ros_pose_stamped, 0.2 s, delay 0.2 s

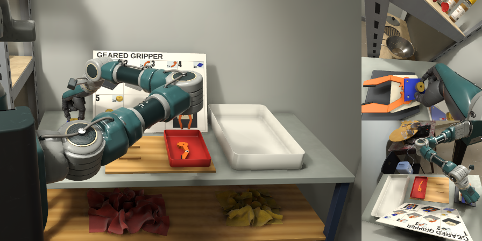R 562 -278 85, 0 -1 -100, 85 52 0, 17, tips 15 25 124, 15 70 126, 7 44 63, -10 41 56, -22 42 51. Base. Camera -683 12 656, 80 -44 -41, -46 -89 7
pose: {position: {x: 0.5618, y: -0.2777, z: 0.0847}, orientation: {x: 0.489, y: 0.872, z: -0.003, w: 0.004}}
gripper: {position: 0.0174}
thumb: {thumb_x: 0.0153, thumb_y: 0.0247, thumb_z: 0.1243}
index: {index_x: 0.0146, index_y: 0.0702, index_z: 0.1258}
middle: {middle_x: 0.0069, middle_y: 0.0441, middle_z: 0.0627}
ring: {ring_x: -0.0102, ring_y: 0.0415, ring_z: 0.0560}
little: {little_x: -0.0220, little_y: 0.0415, little_z: 0.0512}
base: {forward: 0.0000, left: 0.0000, turn_left: 0.000}

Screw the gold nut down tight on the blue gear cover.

pose: {position: {x: 0.5626, y: -0.2788, z: 0.0846}, orientation: {x: 0.125, y: 0.992, z: -0.003, w: 0.001}}
gripper: {position: 0.0177}
thumb: {thumb_x: 0.0153, thumb_y: 0.0237, thumb_z: 0.1243}
index: {index_x: 0.0146, index_y: 0.0695, index_z: 0.1258}
middle: {middle_x: 0.0069, middle_y: 0.0426, middle_z: 0.0710}
ring: {ring_x: -0.0102, ring_y: 0.0405, ring_z: 0.0620}
little: {little_x: -0.0210, little_y: 0.0391, little_z: 0.0580}
base: {forward: 0.0001, left: 0.0000, turn_left: 0.000}
